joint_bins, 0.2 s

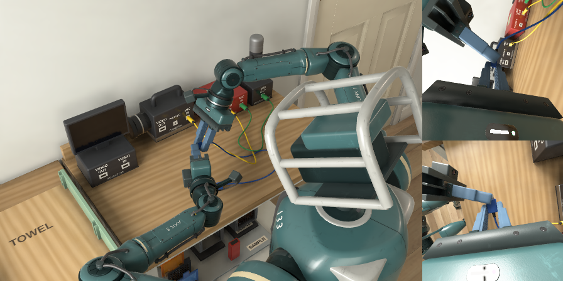R joints 117 49 -105 105 116 -67 -19, 468 -135 146, 13 40 -91, 95 -32 0, 20. L joints 84 23 -101 120 -18 -56 11, 469 -108 140, 73 -69 0, 0 0 -100, 12. Torso joints 254. Base. Camera -124 591 988, 46 -59 -66, -80 -60 -1

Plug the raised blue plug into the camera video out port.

128 128 128 128 128 128 128 0 128 128 128 128 128 128 128 55 128 128 128 128
